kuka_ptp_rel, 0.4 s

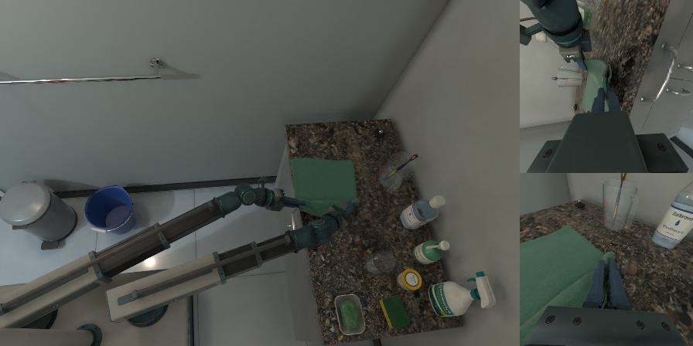R joints 76 101 101 34 -35 141, 317 -927 916, 51 -72 -47, -82 -57 0, 8. L joints -66 176 175 43 -38 -120, 335 -733 922, -7 -89 -45, -30 45 -84, 6. Torso joints 541. Camera -75 -443 2075, 43 -12 -90, -11 -99 7

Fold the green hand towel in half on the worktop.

R: PTP_REL {A1 -0.74, A2 0.1, A3 0.1, A4 8.08, A5 3.65, A6 -7.28}
R: GRIP(4.2)
L: PTP_REL {A1 1.63, A2 1.1, A3 1.1, A4 8.95, A5 2.20, A6 14.28}
L: GRIP(7.5)
